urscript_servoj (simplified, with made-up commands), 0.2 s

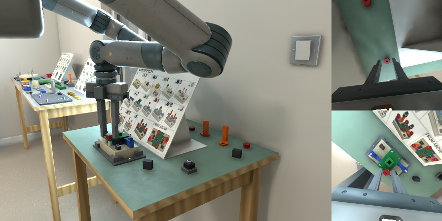R joints 57 20 -105 131 -131 92 81, 298 -38 81, 0 0 -100, 56 -83 0, 33. L joints 74 26 -110 71 -95 60 -46, 671 205 35, -1 0 -100, -100 8 1, 40. Torso joints 918. Base. Camera -1 -801 367, 55 80 -25, 83 -56 0
right: servoj([0.9931, 0.3426, -1.8351, 2.2841, -2.2784, 1.6114, 1.4071])
right: rq_move(189)
left: servoj([1.2980, 0.4575, -1.9171, 1.2345, -1.6657, 1.0553, -0.8105])
left: rq_move(175)
set_torso([0.918])
set_base([0.000, 0.000, 0.0000])

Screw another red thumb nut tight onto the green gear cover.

right: servoj([0.9965, 0.3412, -1.8302, 2.2920, -2.2715, 1.6193, 1.4143])
left: servoj([1.2788, 0.4528, -1.9177, 1.2176, -1.6750, 1.0328, -0.8263])
set_base([0.000, 0.000, -0.0002])
